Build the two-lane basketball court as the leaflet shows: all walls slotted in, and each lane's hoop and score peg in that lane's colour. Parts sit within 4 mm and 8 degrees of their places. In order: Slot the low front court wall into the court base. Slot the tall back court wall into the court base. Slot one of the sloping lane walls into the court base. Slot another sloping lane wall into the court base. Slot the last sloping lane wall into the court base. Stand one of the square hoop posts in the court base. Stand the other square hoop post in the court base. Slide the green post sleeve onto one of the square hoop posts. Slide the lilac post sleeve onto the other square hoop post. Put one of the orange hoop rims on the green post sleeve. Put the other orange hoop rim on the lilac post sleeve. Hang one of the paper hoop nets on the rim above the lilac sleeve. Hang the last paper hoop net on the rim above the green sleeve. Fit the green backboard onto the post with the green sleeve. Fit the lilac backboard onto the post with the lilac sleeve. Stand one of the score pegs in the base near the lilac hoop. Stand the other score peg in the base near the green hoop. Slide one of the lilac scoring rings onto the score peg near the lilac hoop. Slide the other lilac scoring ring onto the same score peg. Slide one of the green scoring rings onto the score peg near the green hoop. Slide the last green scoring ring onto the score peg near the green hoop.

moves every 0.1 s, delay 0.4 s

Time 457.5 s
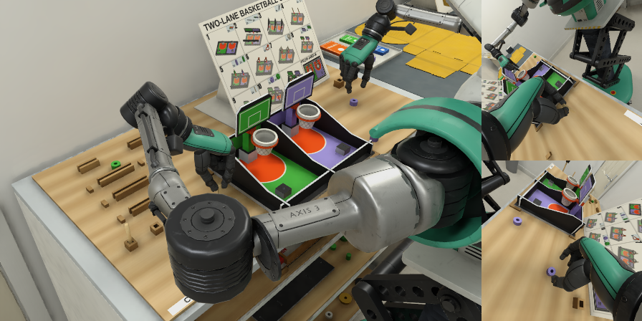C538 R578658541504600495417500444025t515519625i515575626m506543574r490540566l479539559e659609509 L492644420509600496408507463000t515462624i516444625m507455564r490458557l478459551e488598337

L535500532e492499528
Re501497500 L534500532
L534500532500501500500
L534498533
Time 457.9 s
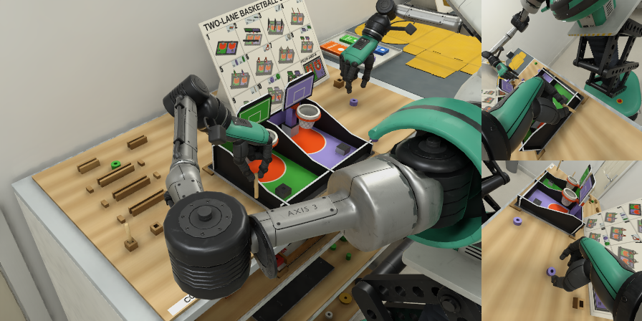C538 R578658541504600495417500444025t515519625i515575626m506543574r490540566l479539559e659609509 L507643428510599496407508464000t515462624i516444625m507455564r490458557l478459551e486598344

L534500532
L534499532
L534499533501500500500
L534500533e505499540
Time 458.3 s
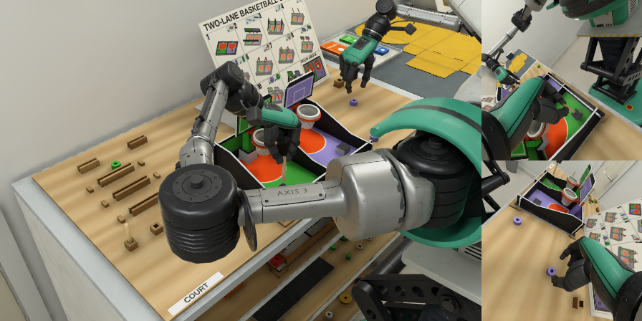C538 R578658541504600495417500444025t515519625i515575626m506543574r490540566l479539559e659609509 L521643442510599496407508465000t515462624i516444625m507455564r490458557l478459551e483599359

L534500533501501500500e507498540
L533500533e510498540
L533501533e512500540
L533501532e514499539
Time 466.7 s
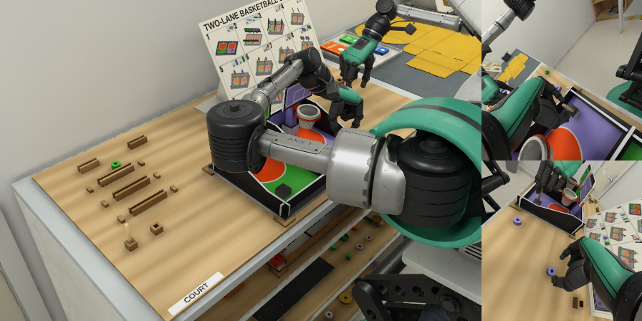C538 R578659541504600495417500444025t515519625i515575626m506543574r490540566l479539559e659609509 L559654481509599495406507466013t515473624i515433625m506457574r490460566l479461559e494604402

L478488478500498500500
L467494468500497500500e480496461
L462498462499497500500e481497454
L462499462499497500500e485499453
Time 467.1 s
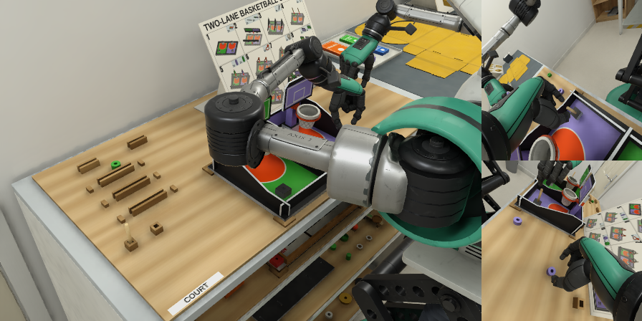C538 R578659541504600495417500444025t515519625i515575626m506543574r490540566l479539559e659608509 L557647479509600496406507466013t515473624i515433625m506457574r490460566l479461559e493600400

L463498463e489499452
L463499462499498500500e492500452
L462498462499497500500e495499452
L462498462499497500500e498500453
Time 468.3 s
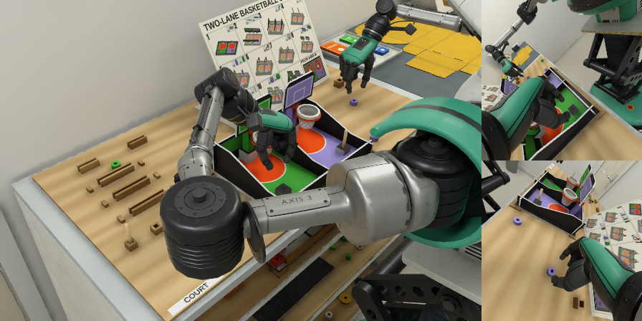C538 R578658541504600495417500444025t515519625i515575626m506543574r490540566l479539559e659608509 L508643430509600497412507453013t515473624i515433625m506457574r490460566l479461559e486597342

L456501482500494500500
L455501485500494500500
L456502486499494500500
L456503487499494500500
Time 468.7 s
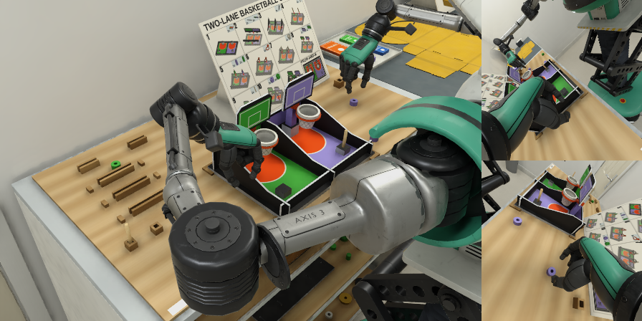C538 R578659541504600495417500444025t515519625i515575626m506543574r490540566l479539559e659608509 L490643419510599498416507446013t515473624i515433625m506457574r490460566l479461559e490597332

L456503488500494501500
L456503489500493501500
L456502488499493501500e494498512
L456503488499494501500
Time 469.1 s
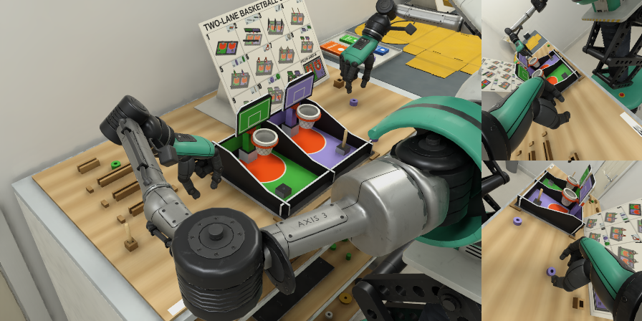C538 R578658541504600495417500444025t515519625i515575626m506543574r490540566l479539559e659608509 L473644414511599498421508440013t515473624i515433625m506457574r490460566l479461559e490597332

L456503489500494501500
L459504490500494501500
L471509492500496501500
L483514495
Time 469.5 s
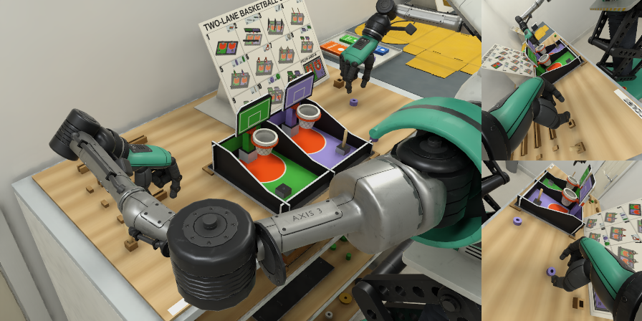C538 R578659541504600495417500444025t515519625i515575626m506543574r490540566l479539559e659609509 L452646408511599499428507431013t515473624i515433625m506457574r490460566l479461559e488598337

L491512497
L496507499
L499503500
L500501500
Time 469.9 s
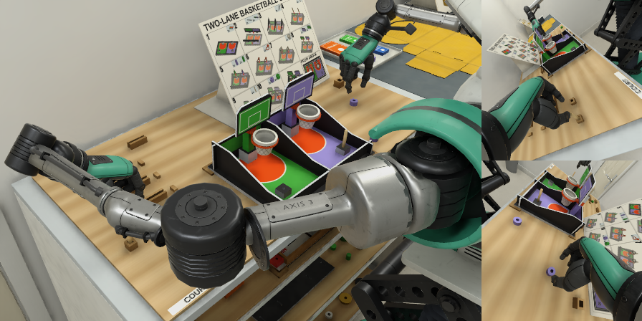C538 R578658541504600495417500444025t515519625i515575626m506543574r490540566l479539559e659609509 L441649405511599500431508428013t515473624i515433625m506457574r490460566l479461559e485599345

hold
hold
L500500500
hold
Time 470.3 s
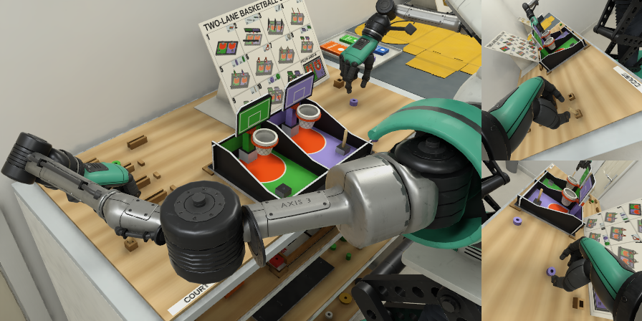C538 R578658541504600495417500444025t515519625i515575626m506543574r490540566l479539559e659609509 L440651404510599500431507428013t515473624i515433625m506457574r490460566l479461559e485600346

hold
L500502500500499500500
L500504500
L500507499
L500509499500500499500
L500510500
L500509500
L500507500
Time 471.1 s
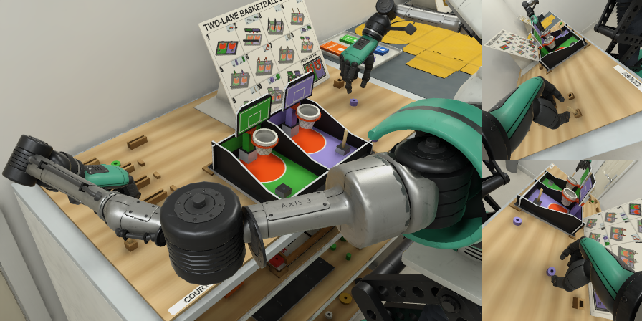C538 R578658541504600495417500444025t515519625i515575626m506543574r490540566l479539559e659609509 L440654404510599500432507427013t515473624i515433625m506457574r490460566l479461559e485600346

L500505500500499500500
hold
hold
hold
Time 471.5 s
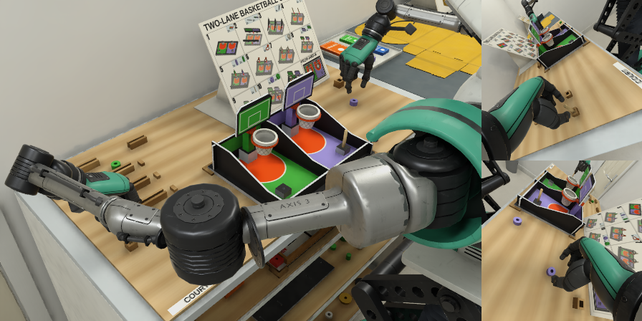C538 R578659541504600495417500444025t515519625i515575626m506543574r490540566l479539559e659609509 L440657404511599500432508428013t515473624i515433625m506457574r490460566l479461559e485602347

hold
hold
L501500499
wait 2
L501499500
hold
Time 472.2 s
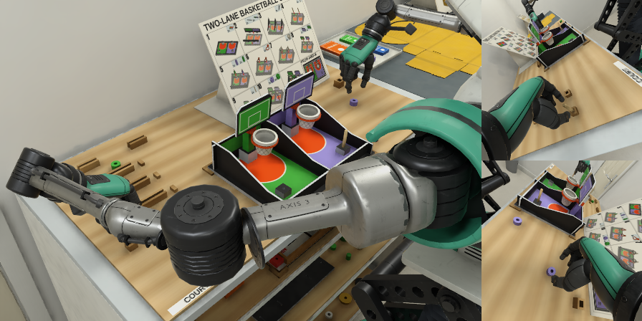C538 R578658541504600495417500444025t515519625i515575626m506543574r490540566l479539559e659609509 L440658404511599500432508427013t515473624i515433625m506457574r490460566l479461559e485602347

hold
hold
Lt500495500i500505500
L500500500
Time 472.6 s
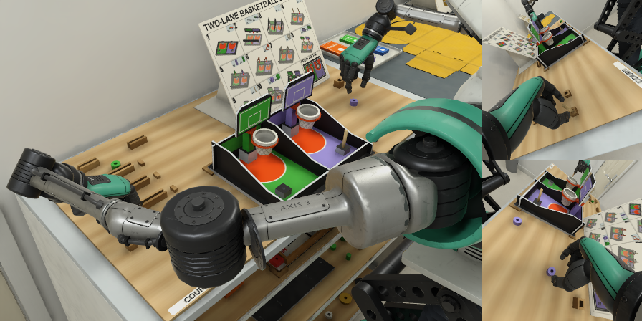C538 R578658541504600495417500444025t515519625i515575626m506543574r490540566l479539559e659609509 L440658404511599500432508427013t515473624i515433625m506457574r490460566l479461559e485602346

Li500505500
Lt500496500i500505500
Lt500496500i500505500
Lt500496500i501506500
Lt500496500i501506500
Lt500496500i501506500
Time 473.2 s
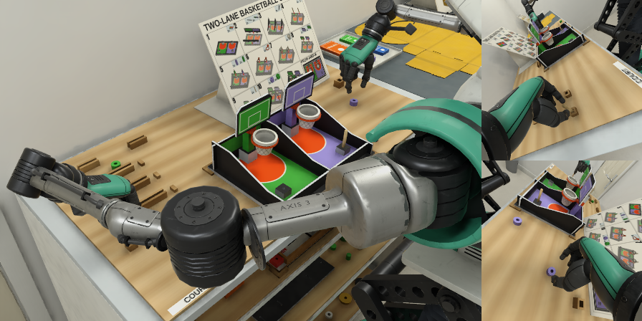C538 R578658541504600495417500444025t515519625i515575626m506543574r490540566l479539559e659609509 L440658404511599500432508427005t515468624i515438626m506456574r490460566l479461559e485602346

Lt500498499i500503499
Lt501494498i501507497m500500498r500500498l500499499
Li501508496m500500497r500500497l501500497
Lt501488497i501507497m500500497
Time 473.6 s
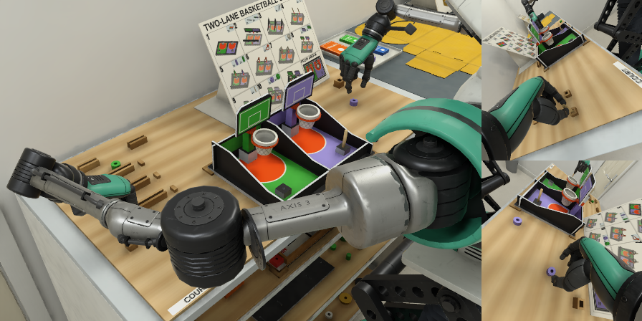C538 R578658541504600495417500444025t515519625i515575626m506543574r490540566l479539559e659609509 L440658404511599500432508427000t515464625i516444626m506456574r490460566l479461559e485602346

Lm500500497r500500497l501500497
Lm500500497r500500497
Lt501491498i502510497m500500497l500500498
L500498500t501492498m500500497r500500497l500499498
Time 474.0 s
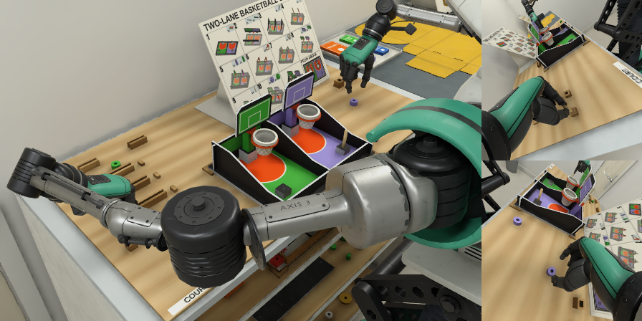C538 R578659541504600495417500444025t515519625i515575626m506543574r490540566l479539559e659609509 L440658404511599500432508427000t515465625i516447626m506456572r490460564l479461557e485602346

L500496500
L500495500m500500497r499499498
L500494500l500499499
L500495500
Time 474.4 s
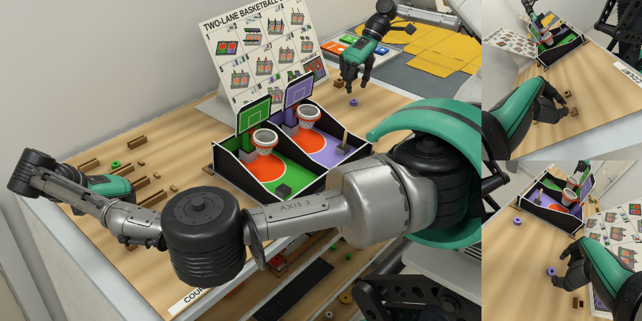C538 R578658541504600495417500444025t515519625i515575626m506543574r490540566l479539559e659609509 L440658404511599500432508427000t515463625i516445626m506456568r491460560l479461554e485602346

Lm500499499r500499499l500499499
hold
hold
hold
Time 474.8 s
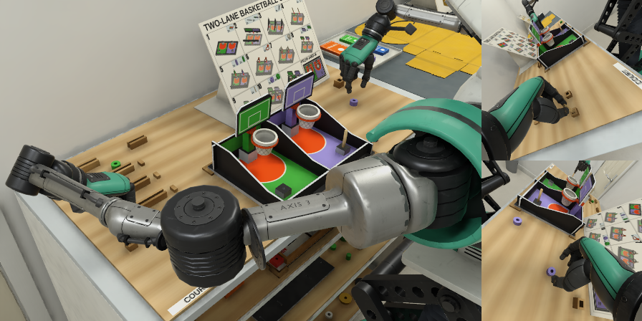C538 R578658541504600495417500444025t515519625i515575626m506543574r490540566l479539559e659609509 L440656404511599500432508427000t515463625i517445626m506456565r490459558l479459553e485601346

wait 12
Lt502491497i501510497r500499499
hold
hold
hold
hold
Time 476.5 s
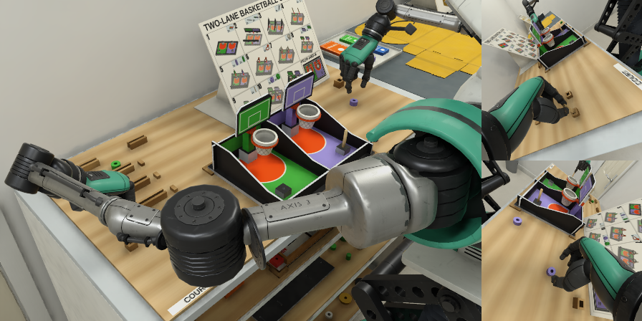C538 R578658541504600495417500444025t515519625i515575626m506543574r490540566l479539559e659609509 L440656404511599500432508427000t515463625i517445626m506455564r490458558l479459552e485601346

Lt501494498i501507497m500500501r500500501
Li501507498m500501502r500501502l500501501
Ll500501502
Lm500501502r500501502
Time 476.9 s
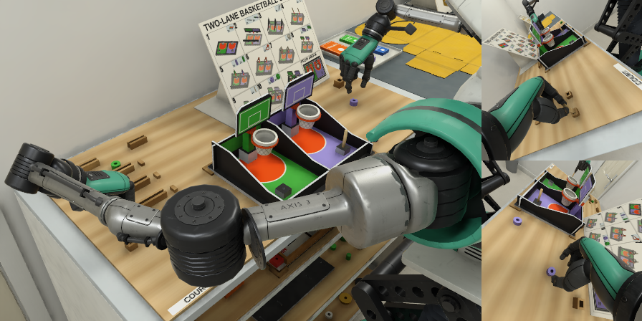C538 R578658541504600495417500444025t515519625i515575626m506543574r490540566l479539559e659609509 L440656404511599500432508427000t516463625i516445626m506455564r490458557l479459552e485601346

Lt501494499
hold
hold
hold
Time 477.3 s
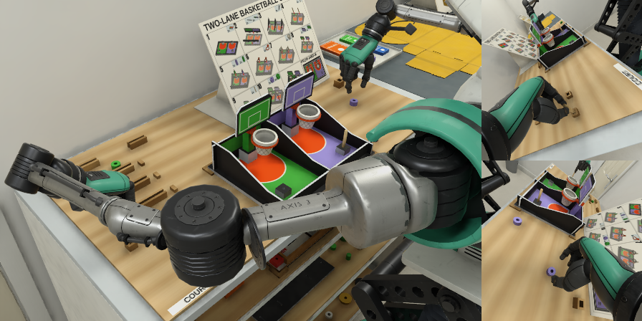C538 R578658541504600495417500444025t515519625i515575626m506543574r490540566l479539559e659609509 L440656404511599500432508427000t516463624i516445627m506456566r490459559l478460553e485601346

hold
hold
hold
hold
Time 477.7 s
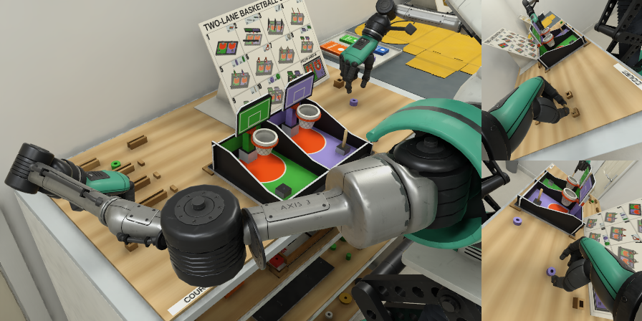C538 R578658541504600495417500444025t515519625i515575626m506543574r490540566l479539559e659609509 L440656404511599500432508427000t516463625i516445626m506456567r490459560l478460554e485601346

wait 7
Lt500494498m500500501l501500501
hold
hold
L500502500
L500504500
L500505500
L501505499
hold
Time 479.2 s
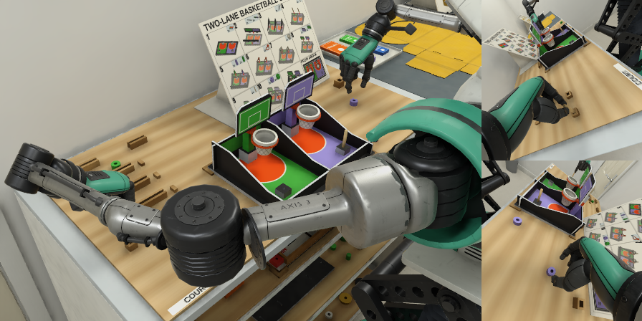C538 R578658541504600495417500444025t515519625i515575626m506543574r490540566l479539559e659609509 L440656404511599500432508427000t515463625i516445626m506456568r490459560l479460555e485602346

hold
hold
Lt500497499i501504499
Lt500499500i500501500
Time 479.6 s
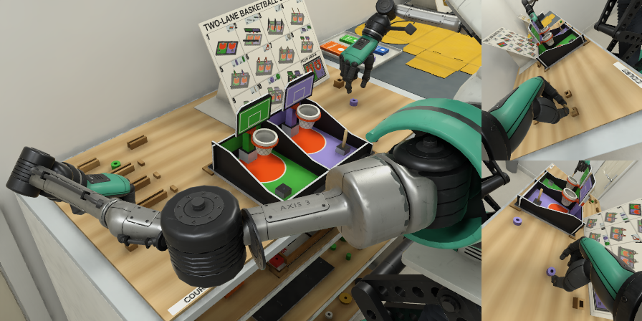C538 R578658541504600495417500444025t515519625i515575626m506543574r490540566l479539559e659609509 L440658404511599500432508427000t515463625i516445626m506456568r490459560l479460555e485602346

Lt500501500i500499500
Lt500502500i500499500
Lt500502500i500498500
Lt500502500i499495500
Lt500507499i498485499m500500502r500500502l500500502
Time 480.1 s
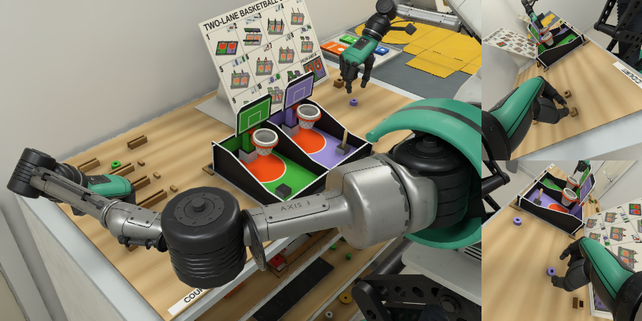C538 R578658541504600495417500444025t515519625i515575626m506543574r490540566l479539559e659609509 L440658404511599500432508427000t515464625i516444627m506456568r490459560l479460555e485602346

Lt500509499i497481499m500500504r500500503l500501502
Lt500505500i499489499m500500505r500500503l500501504
Lt500499500i500500499m500500502
Lm500500502r500500502
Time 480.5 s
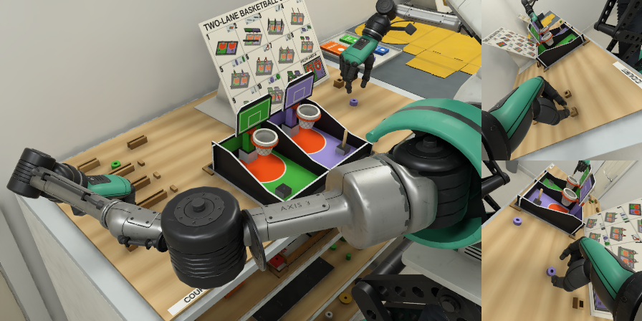C538 R578658541504600495417500444025t515519625i515575626m506543574r490540566l479539559e659609509 L440658404511599500432508427007t515470625i515439627m506457569r490459561l479460556e485602346

Lr500500502
Li500502500
Lr500501501
Li500501500r500501501
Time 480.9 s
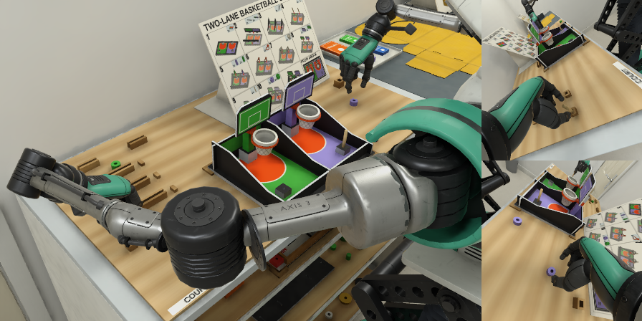C538 R578658541504600495417500444025t515519625i515575626m506543574r490540566l479539559e659609509 L440658404511599500432508427011t515472625i515433625m506457573r490459564l479461559e485602346

hold
hold
L500500501
hold
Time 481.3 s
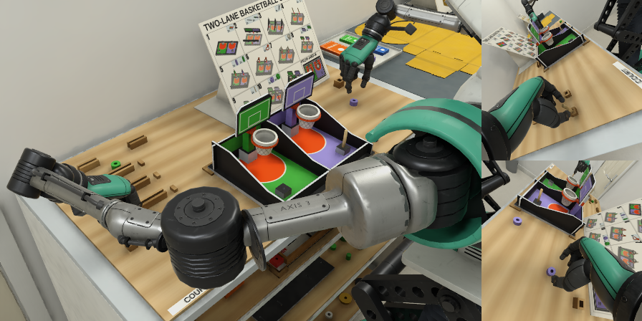C538 R578658541504600495417500444025t515519625i515575626m506543574r490540566l479539559e659609509 L440658404511599500432508427010t515471624i515435625m506457574r490460566l479461559e485602346

L500499501
hold
hold
hold
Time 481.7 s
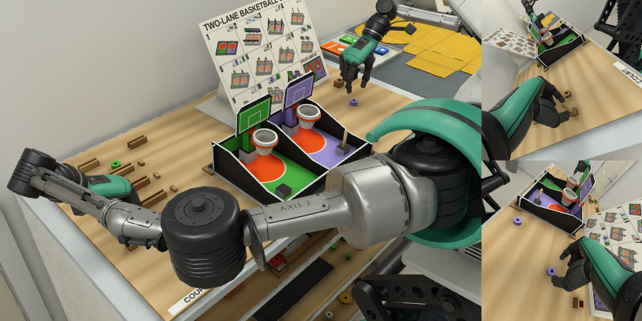C538 R578658541504600495417500444025t515519625i515575626m506543574r490540566l479539559e659609509 L440658404511599500432508427010t515471624i515435625m506457574r490460566l479461559e485602346

hold
L500500500t500495500i501505500
hold
Lt500495500i500505500
Lt500495500i500505500
Lt500495500i500505500
Lt500495500i501505500
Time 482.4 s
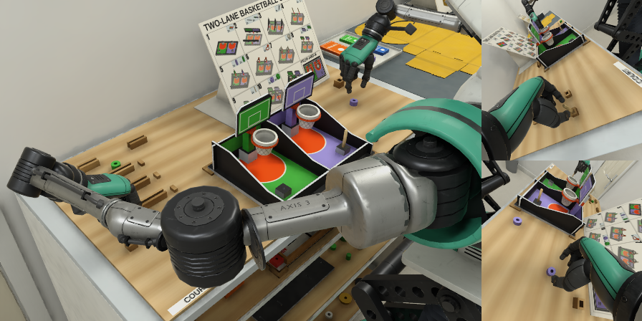C538 R578658541504600495417500444025t515519625i515575626m506543574r490540566l479539559e659609509 L440658404511599500432508427004t515467625i516439626m506457574r490460566l479461559e485602346

Lt500499500i501502500
Lt500495498i501506498m500500499r500500499l500500499
Lm500500497r500500497l500500498
Lt501492498i501507498l500500497
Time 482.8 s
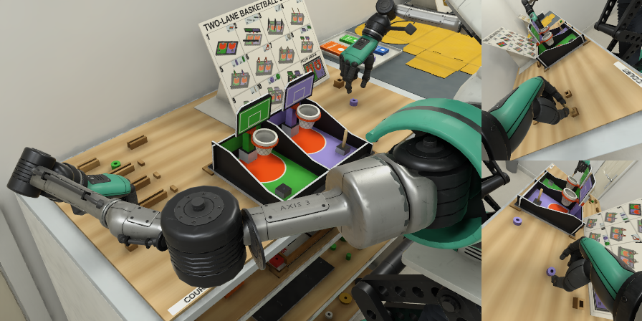C538 R578658541504600495417500444025t515519625i515575626m506543574r490540566l479539559e659609509 L440658404511599500432508427000t515463625i516443626m506457574r490460566l479461559e485602346

Lm500500497r500500497
Lm500500497r500500497l500499498
Lm500500497l500499498
Li501507498m500500497r500499498
